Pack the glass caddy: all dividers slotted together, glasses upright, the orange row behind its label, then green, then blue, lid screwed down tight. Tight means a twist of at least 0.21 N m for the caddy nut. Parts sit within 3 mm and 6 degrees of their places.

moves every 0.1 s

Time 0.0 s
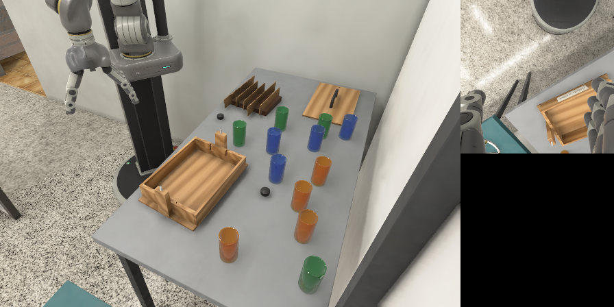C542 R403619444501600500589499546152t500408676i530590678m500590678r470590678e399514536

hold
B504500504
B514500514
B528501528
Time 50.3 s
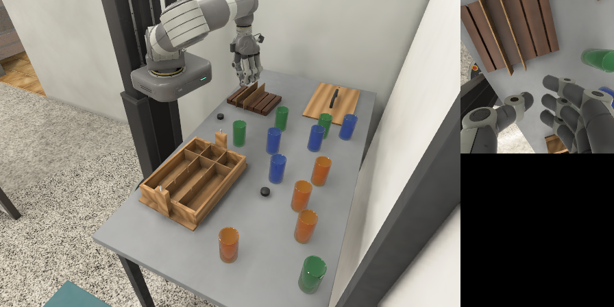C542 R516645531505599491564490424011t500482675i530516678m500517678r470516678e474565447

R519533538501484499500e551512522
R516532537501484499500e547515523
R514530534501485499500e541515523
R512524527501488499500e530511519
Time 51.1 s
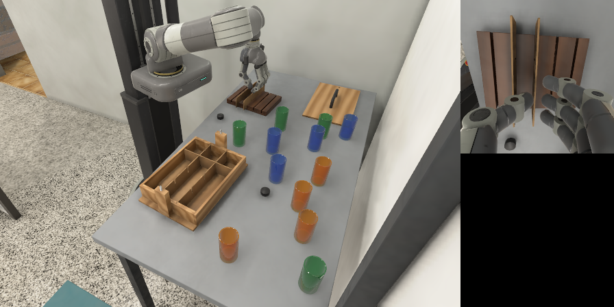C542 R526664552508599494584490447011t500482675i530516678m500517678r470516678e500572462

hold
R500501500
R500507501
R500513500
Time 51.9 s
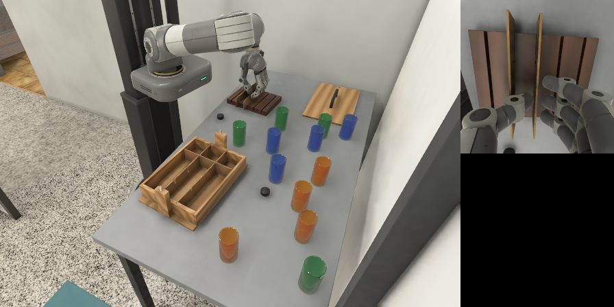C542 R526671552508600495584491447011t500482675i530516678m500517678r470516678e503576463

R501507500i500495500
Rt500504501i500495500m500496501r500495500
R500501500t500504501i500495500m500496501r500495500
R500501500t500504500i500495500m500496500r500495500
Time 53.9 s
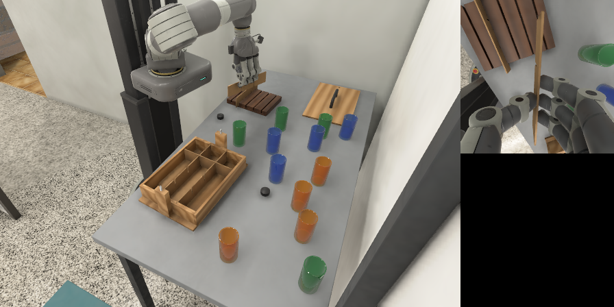C542 R513641523508599493557490418000t500489675i530509678m500509677r470509678e460566441

R481472459500515501500e440496492
R480474458500515500500e437498496
R478476457499515500500e436500499
R477479456499516501500e439500504
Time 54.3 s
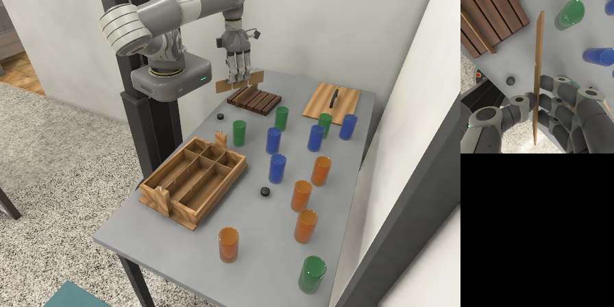C542 R505631507507600493540491409000t500489675i530509678m500509677r470509678e431566438

R479482455500516501500e441501508
R479489453500516500500e442504512
R478496451499516500500e444505515
R478502452499515500500e450508516
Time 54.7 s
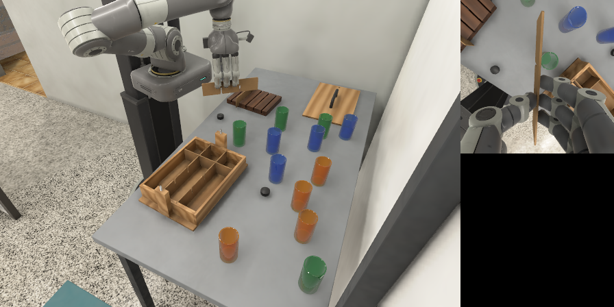C542 R494625484505600492514491401000t500489675i530509678m500509677r470509678e404569443

R478507453499514500500e455508518
R478511454499514500500e459509518
R478513454499515500500e464508518
R479517456499515500500e471510516
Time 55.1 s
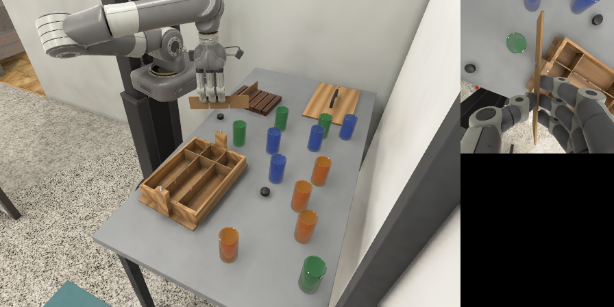C542 R484629464504600491492492401000t500489675i530509678m500509677r470509678e386574450

R480522458498515500500e475511514
R480525458498514500500e478513512
R481527458499514500500
R482529458499515500500
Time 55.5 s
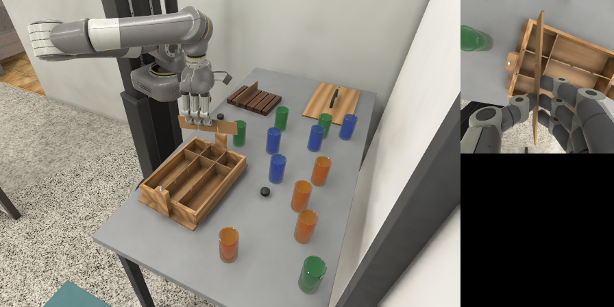C542 R475639446502600491471492405000t500489675i530509678m500509677r470509678e375580456

R484530460498515500500
R486532464498514500500
R488532468499512500500e494519499
R492526478499508500500
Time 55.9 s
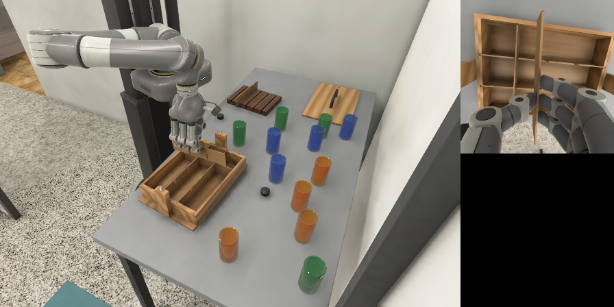C542 R469653430500599490452491413000t500489675i530509678m500509677r470509678e372586457

R495518489499504500500
R498509497
hold
R500501500
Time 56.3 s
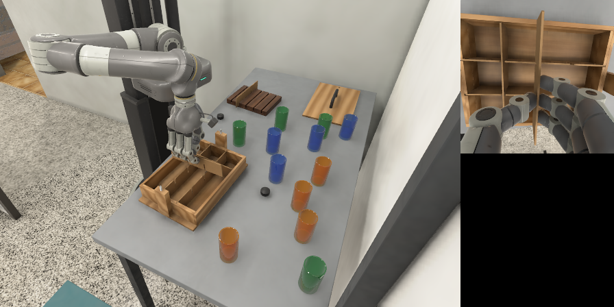C542 R467658427500599489449491415000t500489675i530509678m500509677r470509678e371589457

hold
R500501500499500500500
R500504499498501500500
R499507498497501501500m500489495r500486493
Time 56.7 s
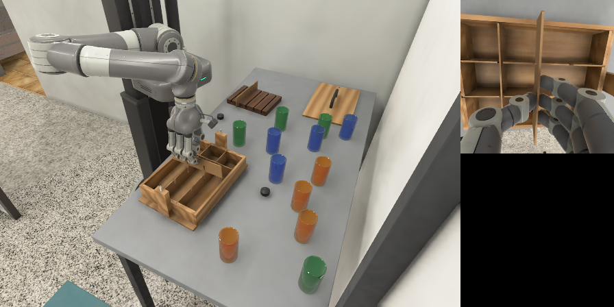C542 R467659427499599487448489415000t500489675i530509678m500509677r470509678e371589457

R499507498498501501500
R499506500
R498504501
R497503501
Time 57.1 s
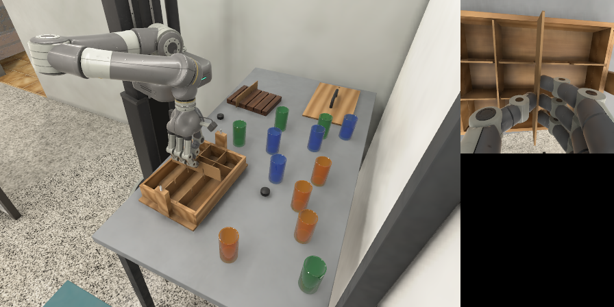C542 R467661427498599486447487416000t500489675i530509678m500509677r470509677e371590457

R498503500501500502500
R500504499502500504500
R502507499502500504500
R502510499502500503500
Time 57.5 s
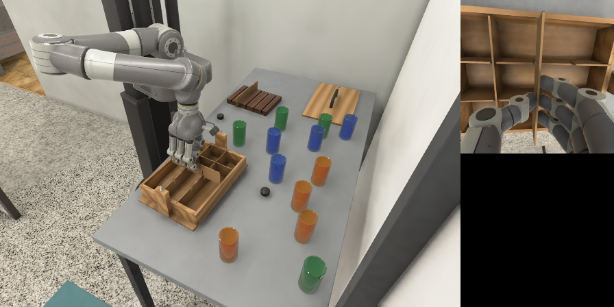C542 R467664426494599489448487416000t500489675i530509678m500509677r470509677e374588455

R501510499e506506494
R501509499
R500510500
R500511500
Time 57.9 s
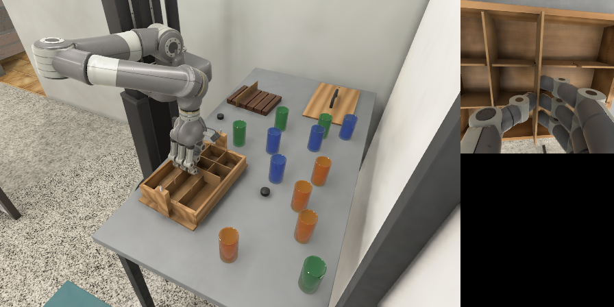C542 R467669426493599489448487416000t500489675i530509678m500509677r470509677e375591453

R500511500
R500512500
R500510500
R500507500
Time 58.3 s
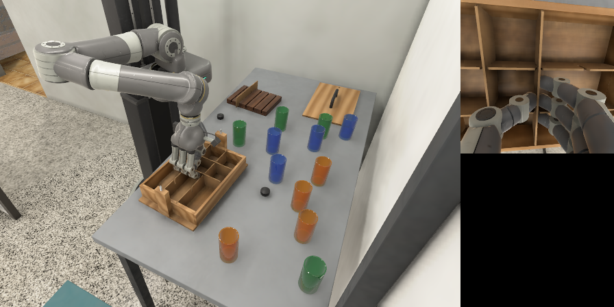C542 R467673426493599489448487416000t500489675i530509678m500509677r470509677e375593452

R499504500
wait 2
R500501500t500517492i500490496m500492497r500490496
R500501501t500506498i500496499m500497499r500496499
Rt500499500i500501500m500501500r500501500
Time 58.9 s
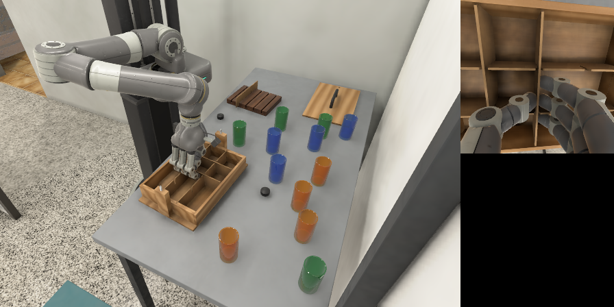C542 R467673426493599489448487416000t500488676i530509678m500510678r470510678e375593452

Rt500498500i500502500m500502500r500502500
R500501500t500497500i500503500m500503500r500503500
Rt500496500i500504500m500504500r500504500
Rt500495500i500505500m500504500r500504500
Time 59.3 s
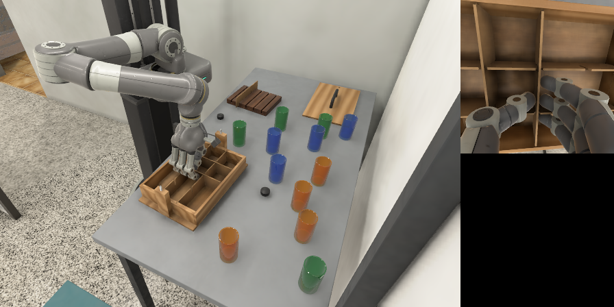C542 R467674426493599489448487416006t500485676i530513678m500513678r470514678e375593452

hold
R500498501m500502500r500502500
R501488503500499500500
R502476507500497500500e501491502
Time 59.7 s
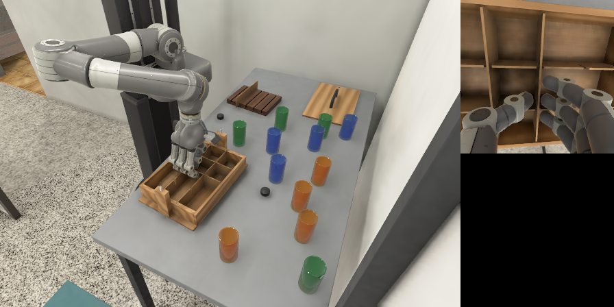C542 R467670427493599489449487415011t500482676i530516678m500516678r470516678e375592452

R507469519500493500500
R513467532500489500500
R516467539500487500500
R516467541501487500500e510484497
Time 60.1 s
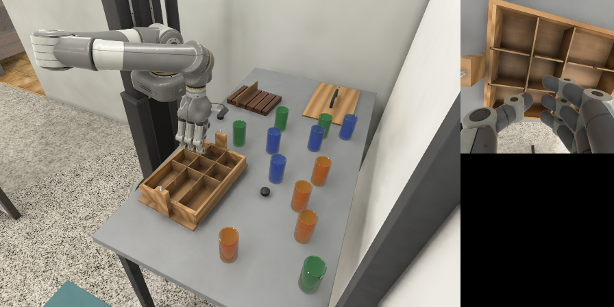C542 R473655441495599487464487408011t500481676i530516678m500516678r470516678e377585453

R514466540502487500500e511486496
R514466538501486500500e513484496
R516468539501486500500e517485493
R518470541502487500500e523488489
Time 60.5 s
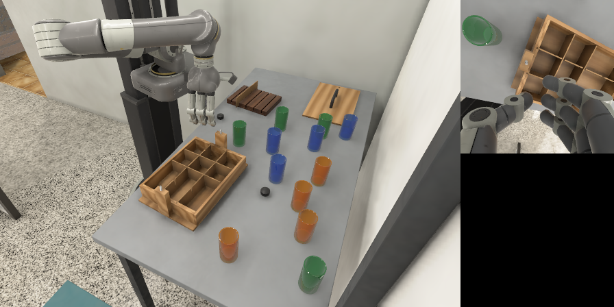C542 R479641459498599487483487402011t500481676i530516678m500516678r470516678e382578451

R519470542502486500500e528488487
R519470543501486500500e532485487
R519472546501486500500e538484487
R520475549502486500500e544487485
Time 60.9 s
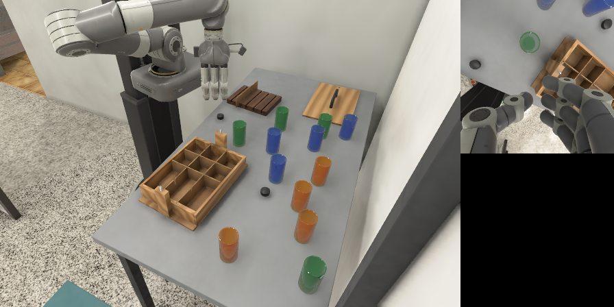C542 R488628478500599487504487401011t500481676i530516678m500516678r470516678e396571446

R520479550502486500500e550486487
R520482550502485500500e554486489
R519489551502486500500e558488491
R518496552502487500500e562490494
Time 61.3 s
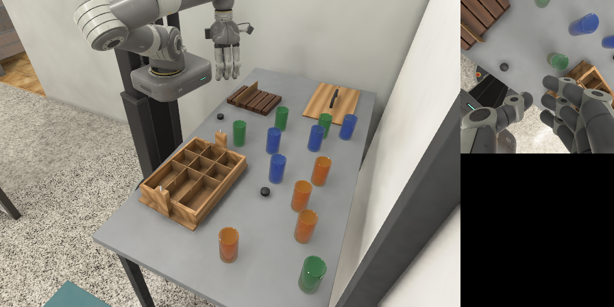C542 R496622500503599488525488404011t500481676i530516678m500516678r470516678e419564441

R519499552502486500500e565489499
R521501552502486500500e567488505
R521504552502486500500e567489511
R520508552502486500500e566492516
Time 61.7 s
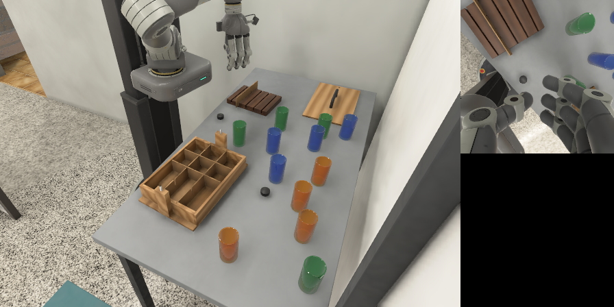C542 R505623523504599489545489412011t500481676i530516678m500516678r470516678e449557444

R519516550502486500500e563495520
R518524546501485500500e559499521
R517531541501484499500
R515537536502484499500
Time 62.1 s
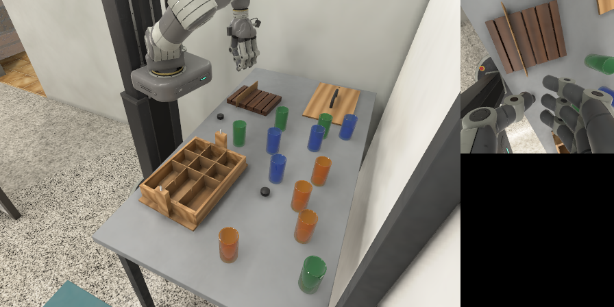C542 R512634542506599490564489424011t500481676i530516678m500516678r470516678e475555454

R511543532502485500500e545514518
R509546530502485500500e544518519
R509548529502485499500e541519520
R509547526502487499500e537519520
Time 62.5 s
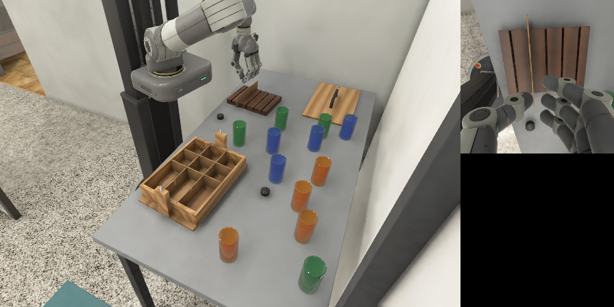C542 R516655555507600493580490440011t500481676i530516678m500516678r470516678e495561464

R507538518501490499500e528517515
R504527510501493499500
R501514504
R500504501
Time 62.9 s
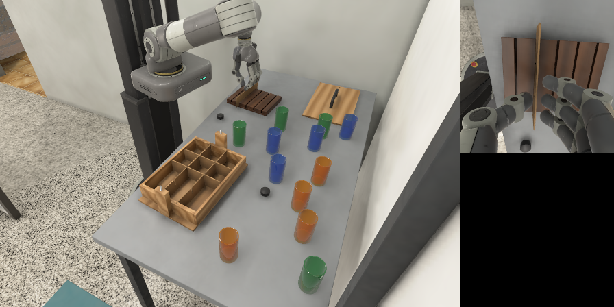C542 R518664559508600494584490447011t500481676i530516678m500516678r470516678e504566469

hold
hold
R500506498
R499512497
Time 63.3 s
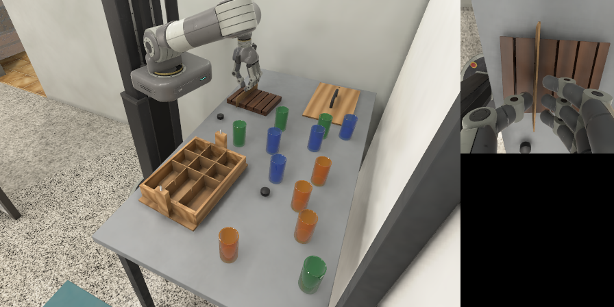C542 R518666559508600494584490447011t500481676i530516678m500516678r470516678e504567469

R499514497
R499513498
R499511498
R500510499t500504500i500496500m500496500r500496500
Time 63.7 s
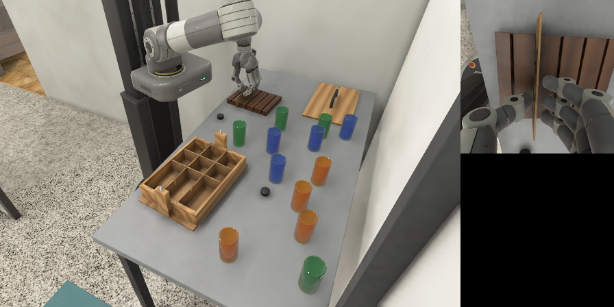C542 R518672558508600494584490447011t500481676i530516678m500516678r470516678e505569469

R500506499i500495500
Rt500505500i500495500m500496500r500495500
R499501499t500505500i500495500m500496500r500495500
Rt500504500i500495500m500496500r500495500
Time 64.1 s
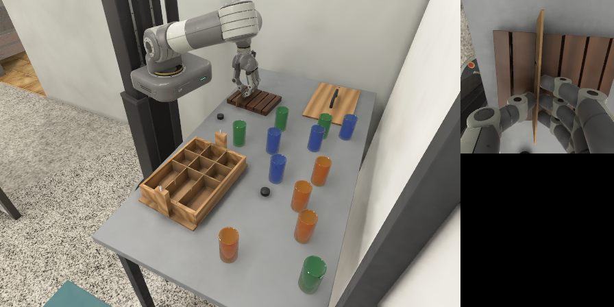C542 R518673557508600495584490447001t500487676i530511678m500511678r470511678e505570469

Rt500499500m500495500r500495500
Rt500504498i500497499m500499499r500498499
Rt500514494i500494497m500495498r500494497
Rt500523489i500490495m500492496r500491495
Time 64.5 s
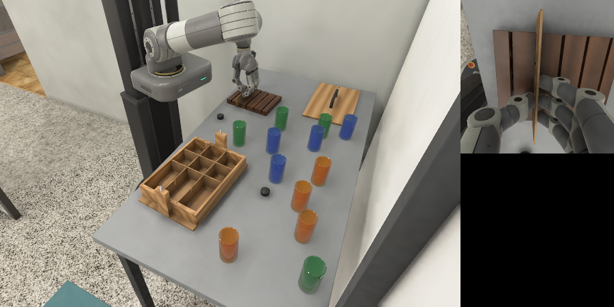C542 R518673557508600494584490447000t500488675i530509678m500509678r470509678e505570469

R500498500t500524487i500488494m500489495r500489494
R500489499t500523488i500487494r500487494
R500478497m500488495e489491493
R497468492500504500500e482488488
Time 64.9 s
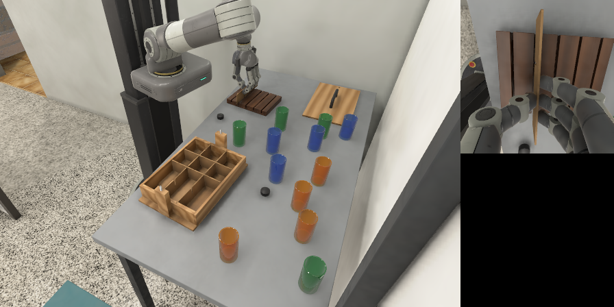C542 R518666556508599495584490446000t500489675i530509678m500509677r470509677e503568467

R494462486500508500500e474485483
R491456481500511500500e466483479
R488452477500513501500
R488453473500513501500
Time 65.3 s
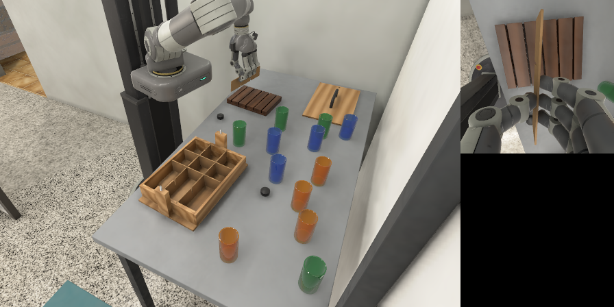C542 R513646548508600494573490433000t500489675i530509678m500509677r470509677e488560458

R489456471500513500500e453489477
R488457469500514500500e452493478
R486459467500515501500e450494481
R484464463500515501500e447497482
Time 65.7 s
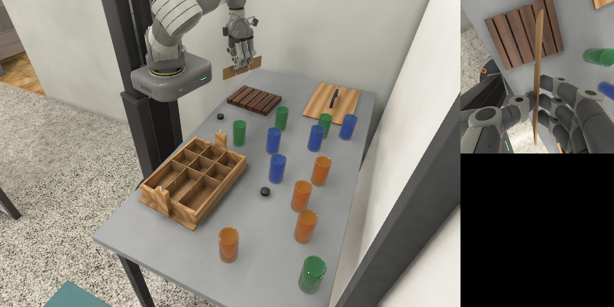C542 R508628533507600494557491419000t500489675i530509678m500509677r470509677e466557448

R483469459500514501500e443501483
R481480454499514500500e438507484
R478490451499514500500e434513487
R478497449499513501500e433515491
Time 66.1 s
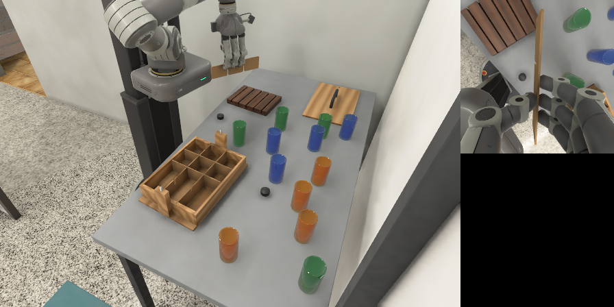C542 R499620513507600493539491408000t500489675i530509678m500509677r470509677e438561441

R480500449499512501500e435514498
R481502450499512500500e436514504
R480503451499513500500e438513509
R480502450499513500500e442511514
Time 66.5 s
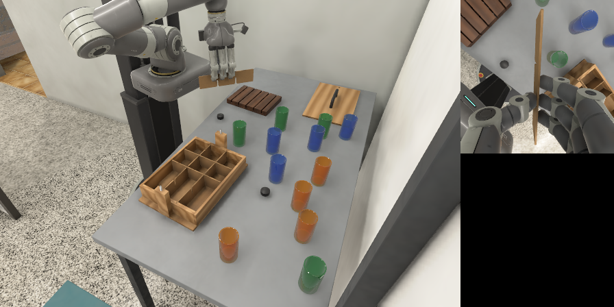C542 R490621491505600492522491403000t500489675i530509678m500509677r470509677e409569441

R481502450499512500500e447508519
R480501450499512500500e451507522
R479501450499513500500e457505524
R479503449499513500500e462503524
